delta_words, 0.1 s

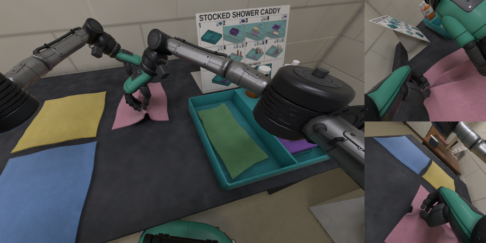R -155 331 350, -1 100 0, -97 -1 -26, 2, tips 16 40 122, 21 57 125, 4 56 124, -12 53 122, -27 84 109. L -196 332 517, 1 100 0, -97 1 -25, 4, tips 16 -40 123, 21 -59 125, 4 -58 125, -12 -52 122, -28 -54 109. Base. Head 6 37. Camera 386, -2 77 64, 100 2 0

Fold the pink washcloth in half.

R up 3 close 2t501510496i500491497m500498499r500500500l500501500 L up 4 close 4t501488496i499510497m501506497r500500500l500500500 B500500500 E500500
